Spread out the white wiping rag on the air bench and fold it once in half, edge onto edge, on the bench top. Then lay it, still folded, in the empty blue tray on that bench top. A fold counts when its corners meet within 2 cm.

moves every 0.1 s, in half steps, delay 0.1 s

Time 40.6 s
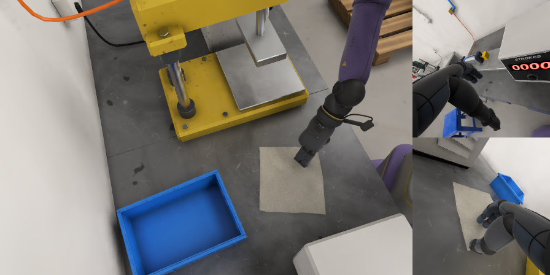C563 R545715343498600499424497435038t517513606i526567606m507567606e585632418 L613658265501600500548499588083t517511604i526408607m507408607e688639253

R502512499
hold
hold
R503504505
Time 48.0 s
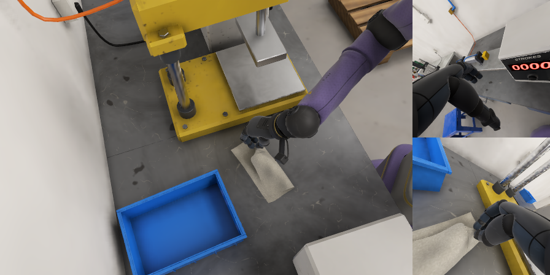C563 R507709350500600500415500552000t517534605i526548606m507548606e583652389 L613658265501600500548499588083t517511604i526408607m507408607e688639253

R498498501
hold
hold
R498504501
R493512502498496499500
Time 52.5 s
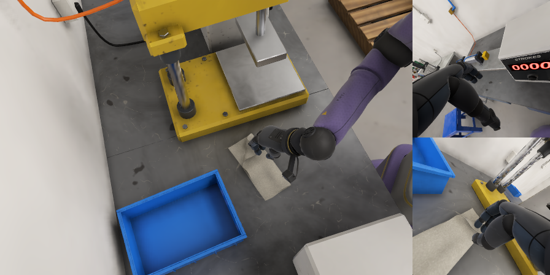C563 R514707343494600506424492565012t517526606i526553607m507553607e587656380 L613658265501600500548499588083t517511604i526408607m507408607e688639253

R501526502
R502538501e496500493
R502540501e496500493
R502532501
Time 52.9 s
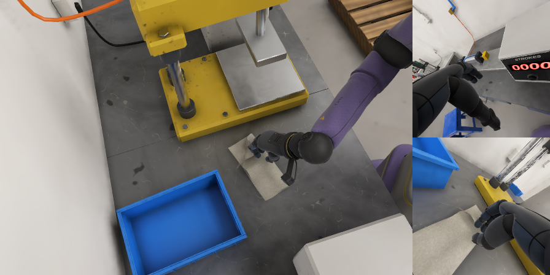C563 R514714343494600506424491565012t517526606i526554607m507554607e587656379 L613658265501600500548499588083t517511604i526408607m507408607e688639253

R504514501
hold
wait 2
R501500502499500502500t500495500i500504500m500504500
R499502504499498502500t500492500i500506500m500506500
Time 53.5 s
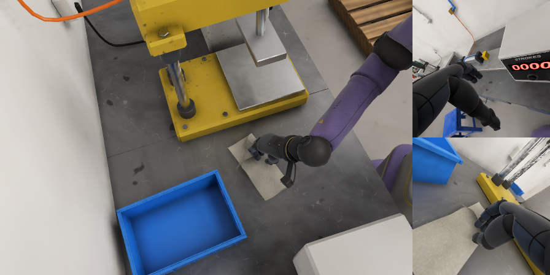C563 R514716343494600506424491565012t517527606i526554607m507554607e587657379 L613658265501600500548499588083t517511604i526408607m507408607e688639253

R497502505t500490500i500506500m500506500
R496500507499498498500t500490500i500505500m500505500
R496500507497496497500t500488500i500505500m500505500
R496500507499496498500t500488500i500505500m500505500
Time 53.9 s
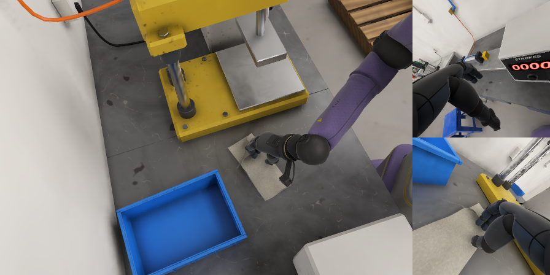C563 R513716344494600504423493563026t516519605i526561607m507561607e586656380 L613658265501600500548499588083t517511604i526408607m507408607e688639253

R496500507499496498500t501487500i500506500m500506500
R497500505t501489500i500506500m500506500
R498500506500496500500t501489500i500506500m500506500
R497500505500496500500t501489499i500507500m500507500
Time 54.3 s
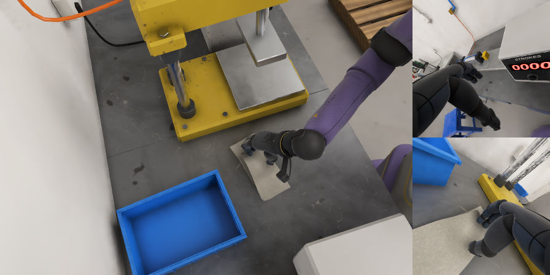C563 R511716345495600503421494561045t517507605i526568607m507568607e585655381 L613658265501600500548499588083t517511604i526408607m507408607e688639253

R497500505501496498500t500491499i500506500m500506500
R497500505t500490499i500508500m500507500
R497498505500498500500m500505500
R497498505500496500500t500493500i500507500m500507500
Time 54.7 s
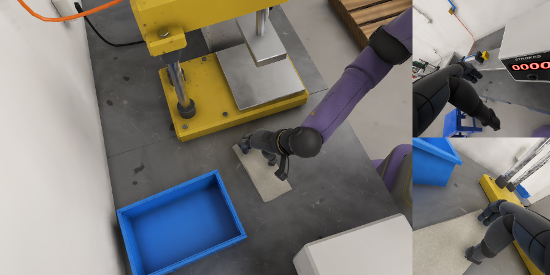C563 R510716346496600503420495560065t517496604i526576607m507576607e584655382 L613658265501600500548499588083t517511604i526408607m507408607e688639253

R497498505500496500500t500496500
R495496505500496500500t500496500i500506500m500506500
R495498505
R495498505500496500500t499497499i500506500m500506500
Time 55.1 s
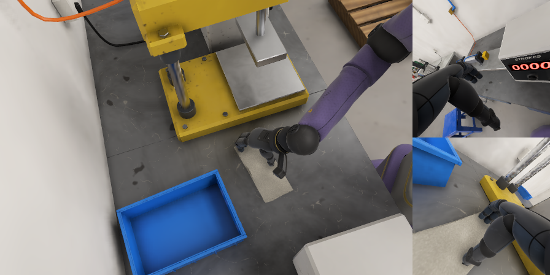C563 R508717346496600502418496557078t517489604i526583607m507583607e583654383 L613658265501600500548499588083t517511604i526408607m507408607e688639253

R495498503i500505500m500505500
R495498505499496502500t499497499i500507500m500507500
R495498505t500498499
R495498505500498500500
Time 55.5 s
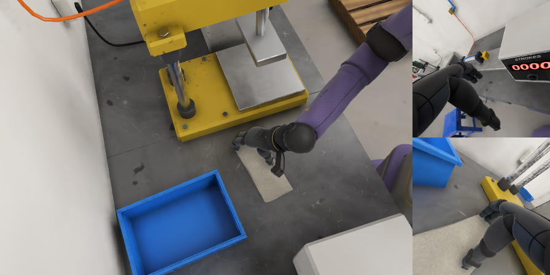C563 R507717347496600502417496555083t516486603i526590607m507590607e582654384 L613658265501600500548499588083t517511604i526408607m507408607e688639253

R498496501500498500500t500502500
Rt501503501
Rt500503502
hold
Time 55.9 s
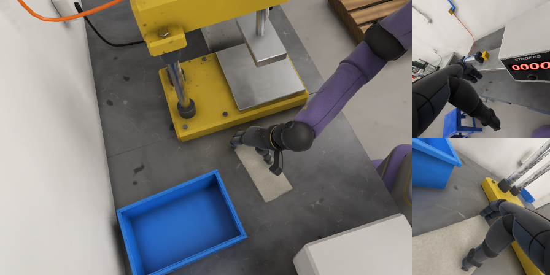C563 R506717348496600502416496554083t517487603i526592607m507592607e582654384 L613658265501600500548499588083t517511604i526408607m507408607e688639253

Rt500502501
hold
R504494501
R504474501t500502501
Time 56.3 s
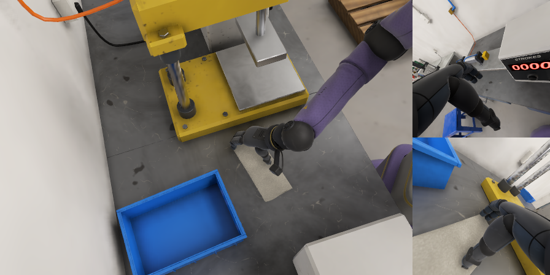C563 R506716347496600502416496554083t517488604i526592607m507592607e582654384 L613658265501600500548499588083t517511604i526408607m507408607e688639253

R502454499500498500500
R505454495500490500500t500501500e494490523
R506466491500480500500t500499500
R507478489501472498500
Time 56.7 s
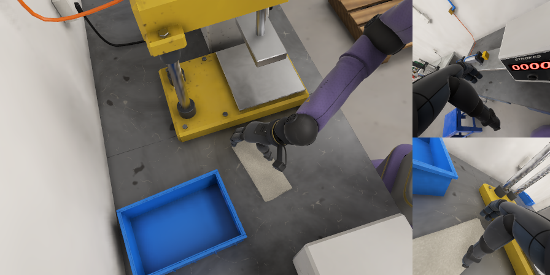C563 R507708346496600502412496547083t517489604i526592607m507592607e581652389 L613658265501600500548499588083t517511604i526408607m507408607e688639253

R509486490501468498500
R509488490500466500500
R509488488500464500500
R507488487501464498500
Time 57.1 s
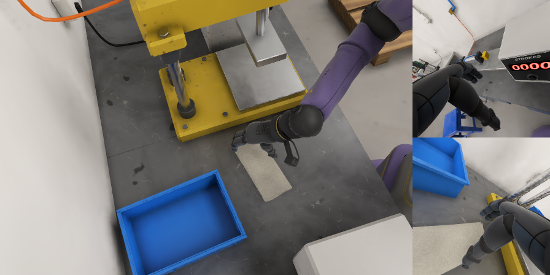C563 R508706344497600501403496523083t517488604i526592607m507592607e580648396 L613658265501600500548499588083t517511604i526408607m507408607e688639253

R507490487501466498500
R509490488499466498500e480474528
R509488488499466498500e478472529
R509488488500466500500e477472525
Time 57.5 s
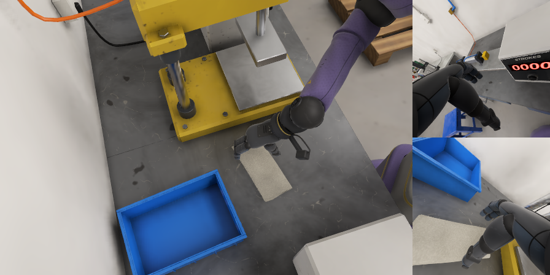C563 R509704341498600500400498497083t517488604i526592607m507592607e577643402 L613658265501600500548499588083t517511604i526408607m507408607e688639253

R509490488500466500500
R510490486501466498500
R508490486499466498500
R507488487499466498500
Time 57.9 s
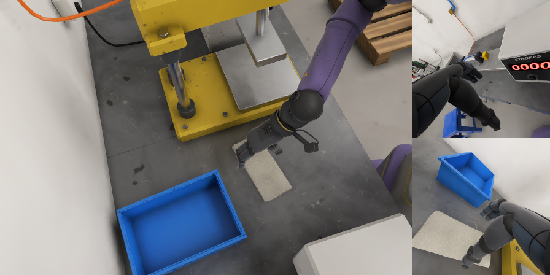C563 R511703338499600500404499471083t517488604i526592607m507592607e571637407 L613658265501600500548499588083t517511604i526408607m507408607e688639253

R509488490501468498500
R508492494500480500500
hold
hold
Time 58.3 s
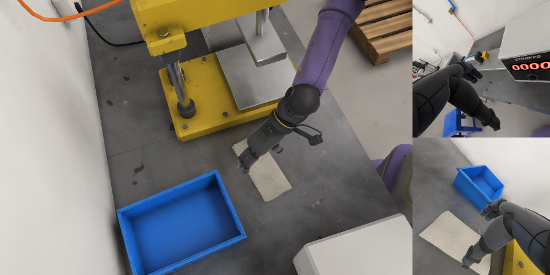C563 R512702336500600500410500457083t517488604i526592607m507592607e568632409 L613658265501600500548499588083t517511604i526408607m507408607e688639253

hold
R501524502499498502500
R503550505499496502500
R505556505498496501500
R503546503
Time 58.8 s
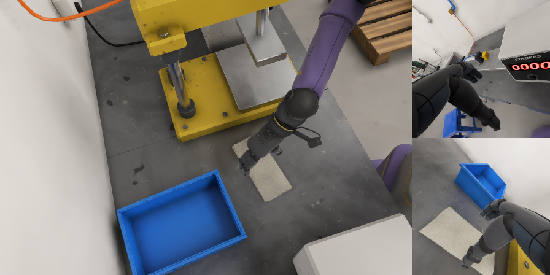C563 R512709337499600499410499455083t517488604i526592607m507592607e570636406 L613658265501600500548499588083t517511604i526408607m507408607e688639253

R504538501
R502530501
R502516501
hold
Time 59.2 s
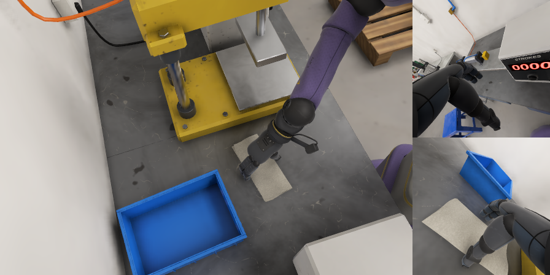C563 R512717337499600499411498455083t517488604i526592607m507592607e571639403 L613658265501600500548499588083t517511604i526408607m507408607e688639253

hold
Rt500503501
Rt500511503i500493501m500496500
Rt500520504i500487501m500493501
Rt500525503i500483501m500491501
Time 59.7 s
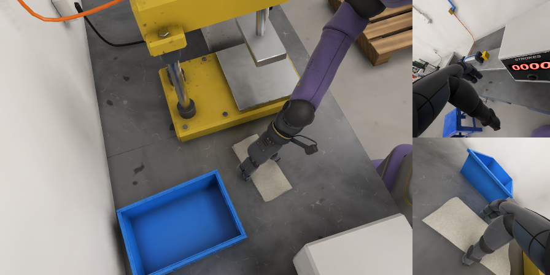C563 R512717337499600499411498455076t517496606i526587607m507587607e571639403 L613658265501600500548499588083t517511604i526408607m507408607e688639253

Rt500516502i500489500
Rt500505500i500497499m500501499
R501502502t500494499i500504499m500505499
Rt500494498
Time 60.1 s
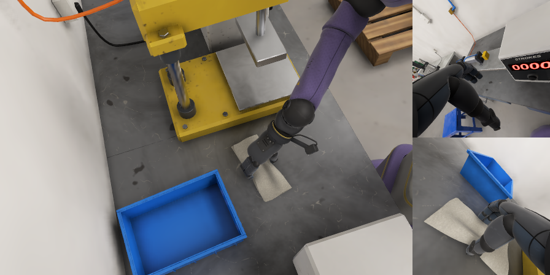C563 R512717337499600499411499455063t516503607i526582607m507582607e571639403 L613659265501600500548499588083t517511604i526408607m507408607e688639253

Rt500494498i500503499
Rt500494499i500502500m500502500
Rt500494500i500502500m500502500
Rt500495500i500502500m500502500
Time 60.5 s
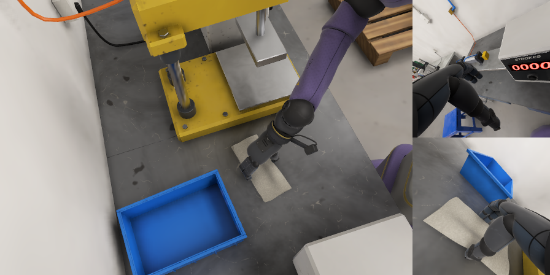C563 R512717337499600499411498455074t516496606i526585607m507585607e571639403 L613658265501600500548499588083t517511604i526408607m507408607e688639253

hold
Rt501498500i500502500
Rt501500500i500501500
Rt500509502i500493500m500497500
R502498501t501525503i500482500m500490501
Rt501540499i500472497m500485500
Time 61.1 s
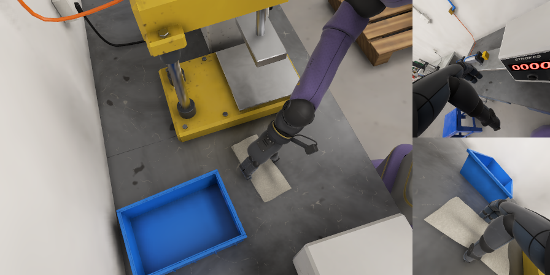C563 R512717337499600499411498455066t516500607i526581607m507581607e571639403 L613658265501600500548499588083t517511604i526408607m507408607e688639253

Rt502537496i500475496m500488499
Rt502524495i500484497m500494499
Rt502522491i500481496m500488499
Rt500506497i500484498m500488500
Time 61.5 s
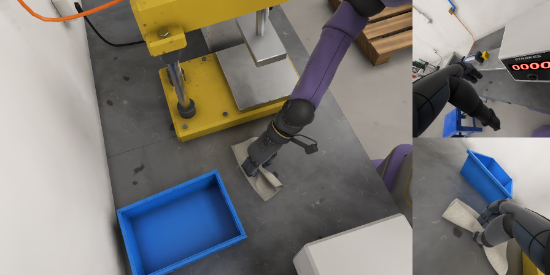C563 R512717337498600499411498455012t518534603i526562605m507562605e571639403 L613659265501600500548499588083t517511604i526408607m507408607e688639253

Rt499494501i500492500m500494501
Rt499491502
hold
Rt499491502i500505501m500506501
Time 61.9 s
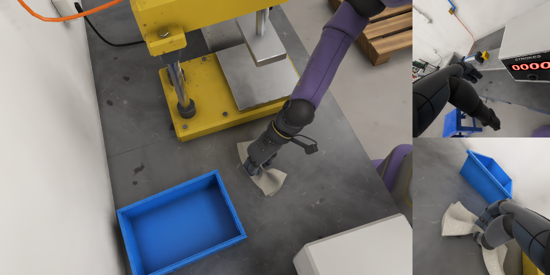C563 R512717337498600499411498455010t517529604i526554605m507555605e571639403 L613658265501600500548499588083t517511604i526408607m507408607e688639253

Rt499481502i500517502m500517502
Rt500475501i500523501m500522501
Rt500477499i500520500m500522500
Rt500482499m500516499
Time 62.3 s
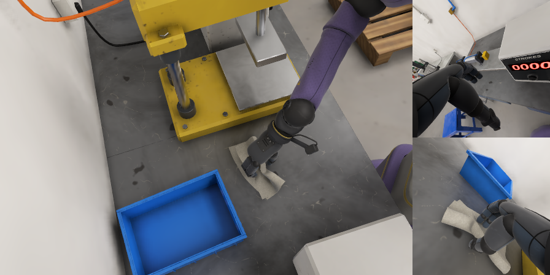C563 R512717337498600499411498455053t517506606i526575607m507575607e571639403 L613658265501600500548499588083t517511604i526408607m507408607e688639253

Rt500488498i500506500m500511499
Rm500508499
Rt500504500i500497500m500500501
Rt500513502i500491500m500495500
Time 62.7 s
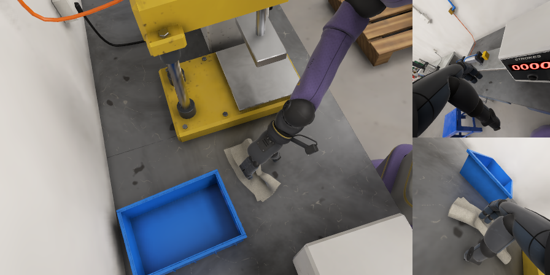C563 R512717337498600499411498455070t517496605i526582606m507582606e571639403 L613658265501600500548499588083t517511604i526408607m507408607e688639253

Rt500507501i500495500
Rt501516501i500490500m500495500
Rt502530497i500481498m500490500
Rt500500499i500501501m500501501
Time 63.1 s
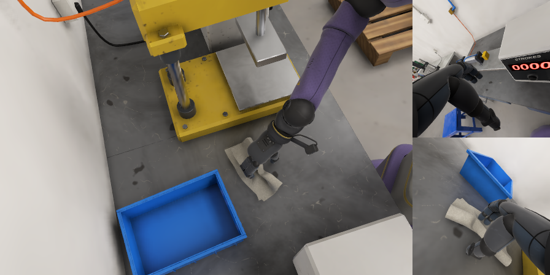C563 R512717337499600499411498455045t517511606i526572606m507572606e571639403 L613658265501600500548499588083t517511604i526408607m507408607e688639253

Rt500491499i500505500m500506500
Rt499482500m500510500
Rt499490500i500501500m500504500
hold
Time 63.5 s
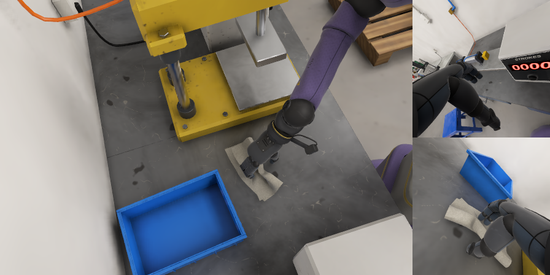C563 R512717337498600499411498455058t517502605i526576606m507576606e571639403 L613658265501600500548499588083t517511604i526408607m507408607e688639253

Rt500503500i500495500m500497500
Rt501512500i500493500m500497500
Rt502526498i500484498m500491500
Rt503540491i500474493m500486498
Rt500497500i500501500m500501500
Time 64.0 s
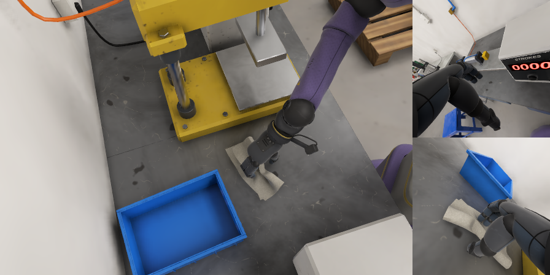C563 R512717337498600499411498455035t517517605i526567606m507568606e571639403 L613658265501600500548499588083t517511604i526408607m507408607e688639253

Rm500509501
Rt498475503i500511502m500514502
Rt499481500m500510501
Rt499486500m500504501
